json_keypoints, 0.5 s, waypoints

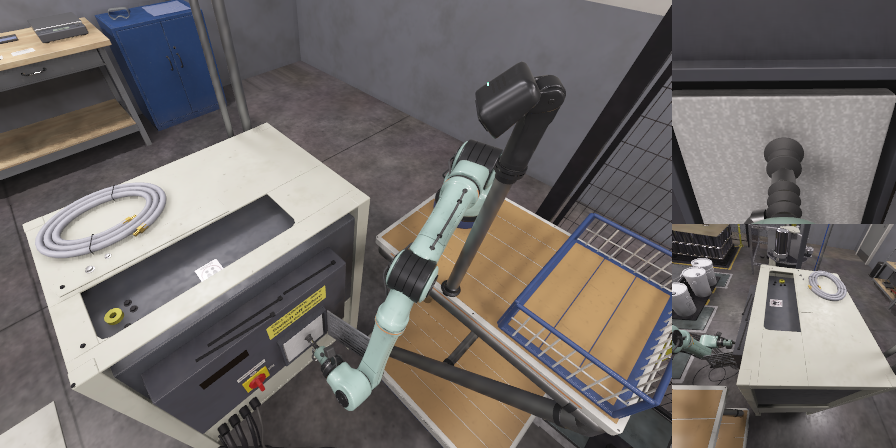R 322 547 780, 100 0 0, 0 -97 23, 40. Camera -43 747 1745, 51 -44 -74, -66 -75 0
{"arm": {"points": [201.6, 547.7, 780.0, 321.6, 576.5, 773.1, 321.5, 518.1, 786.8]}}

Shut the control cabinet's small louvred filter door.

{"arm": {"points": [167.8, 521.1, 908.6, 261.8, 556.6, 836.4, 273.7, 499.0, 848.6]}}
